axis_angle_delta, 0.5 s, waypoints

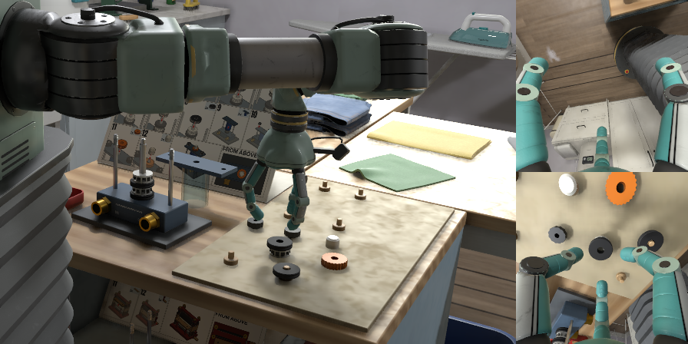R 439 -404 943, 0 0 -100, -92 38 0, 57, tips 0 -37 147, 31 18 147, -32 18 147. L 360 274 1176, 0 0 -100, 0 -100 0, 142, tips 0 82 147, 71 -41 147, -71 -41 147. Base. Camera -762 -519 1429, 94 12 -33, 15 -99 7

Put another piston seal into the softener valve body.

right position: 0.3 0.0 -5.0; rotation: -0.49 -0.84 -0.22 0.2; gripper: 5.7; thumb: 0.0 0.0 0.0; index: 0.0 0.0 0.0; middle: 0.0 0.0 0.0
left position: 0.0 0.0 0.0; rotation: -0.93 0.36 0.05 0.1
base: 0.0 0.0 0.0
